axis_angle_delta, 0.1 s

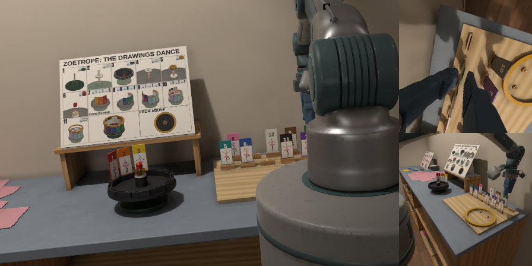R 763 -86 865, 0 0 -100, -100 -1 0, 15. Base. Camera -696 223 1213, 97 4 -23, 1 -99 -11

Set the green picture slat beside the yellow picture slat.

position: 0.2 0.1 -3.1; rotation: -0.08 -0.17 0.98 0.2
base: 0.0 0.0 0.0
